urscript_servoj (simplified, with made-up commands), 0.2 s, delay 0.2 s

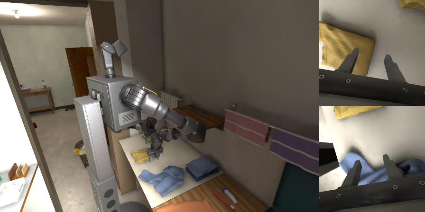R joints 51 33 -116 123 -37 -52 77, 240 -123 116, 7 30 -95, 97 -23 0, 50. L joints 11 5 -43 90 47 -108 72, 387 130 88, -13 5 -99, 96 -22 -14, 59. Torso joints 931. Base. Camera -330 -919 874, 60 73 -33, 76 -64 -5
right: servoj([0.8899, 0.5719, -2.0164, 2.1554, -0.6388, -0.9130, 1.3386])
right: rq_move(140)
left: servoj([0.1856, 0.0790, -0.7436, 1.5777, 0.8172, -1.8928, 1.2511])
left: rq_move(119)
set_torso([0.931])
set_base([0.000, 0.000, 0.0000])

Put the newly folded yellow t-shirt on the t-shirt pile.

right: servoj([0.8900, 0.5712, -2.0165, 2.1553, -0.6394, -0.9133, 1.3395])
left: servoj([0.1966, -0.0003, -0.7809, 1.4819, 0.8063, -1.9274, 1.2950])
left: rq_move(128)
